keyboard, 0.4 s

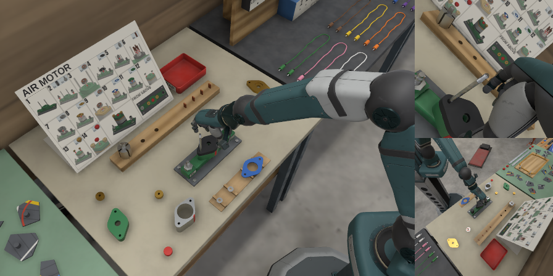R 0 862 613, -1 100 4, -78 -3 62, 48, tips 15 4 124, 15 90 126, 6 44 74. Base. Camera 964, 0 82 58, 100 0 0

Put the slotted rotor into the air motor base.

> a17 r29 s1 q1 x10 thumb 0 5 0 index 0 -5 0 middle 0 0 -1
